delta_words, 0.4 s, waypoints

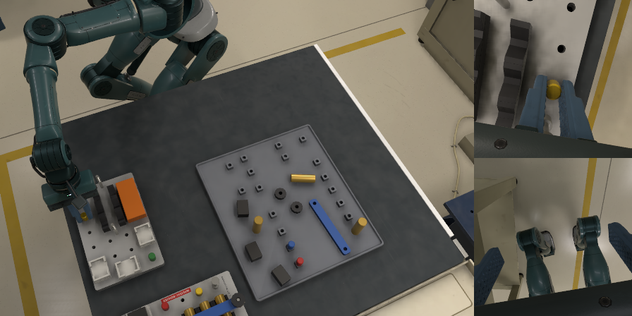R -601 806 889, 0 100 0, -63 0 77, 110. L -330 1003 418, 11 97 -23, -92 0 -40, 14. Base. Camera 1034, 4 86 51, 100 -4 0

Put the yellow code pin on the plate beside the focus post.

L open 12 B500500500
